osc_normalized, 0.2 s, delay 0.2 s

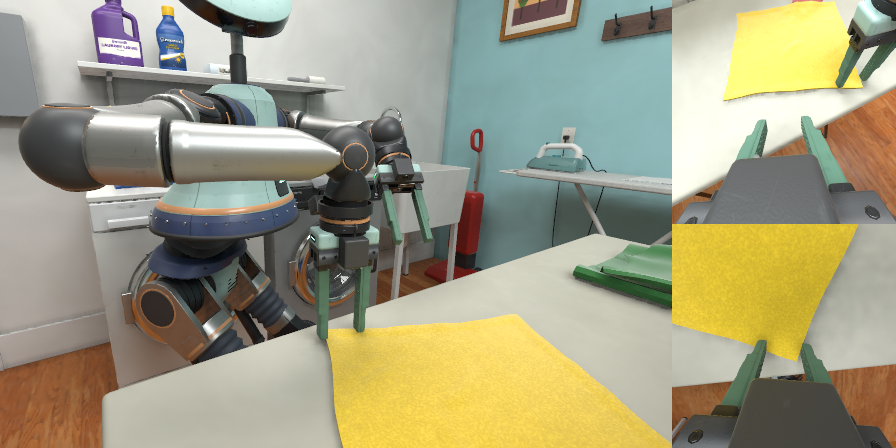R 374 -406 820, -1 -1 -100, -84 -55 1, 42. L 462 -242 905, 27 -64 -72, -93 -38 -1, 42. Camera 449 -823 1079, -19 95 -26, 98 20 2

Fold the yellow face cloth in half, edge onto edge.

[0.000, 0.001, -0.014, 0.000, 0.000, 0.000, -0.06, 0.000, 0.000, 0.000, 0.000, 0.000, 0.000, -0.04]
